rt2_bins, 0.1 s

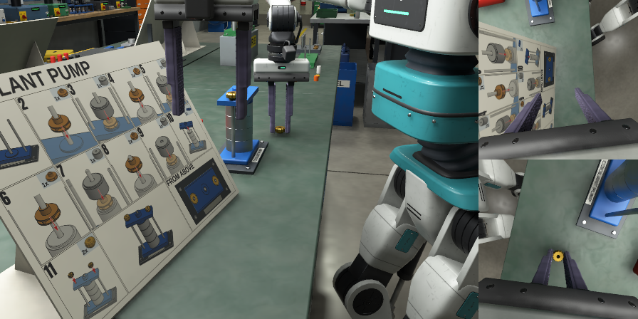R 319 -202 20, 0 0 -100, 98 -21 0, 26. L 543 248 196, 0 0 -100, -92 38 -1, 80. Base. Camera 614 889 363, -16 -92 -36, -98 17 0

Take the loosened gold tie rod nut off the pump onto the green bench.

0 128 128 127 128 128 128 255 128 128 128 128 128 128 96 128 128 128
